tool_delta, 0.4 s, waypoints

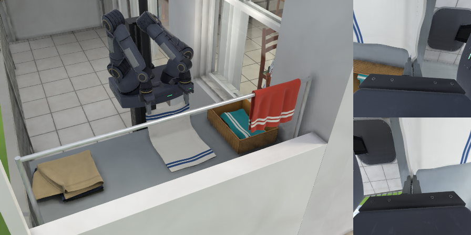R -159 1193 1628, 6 99 -14, 43 -15 -89, 3. L 52 1193 1726, 6 99 -13, -43 14 89, 3. Base. Camera 2143, 0 60 80, 100 0 0

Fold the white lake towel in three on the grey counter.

R498517510514500500498 L502484509487500500498 B500500500
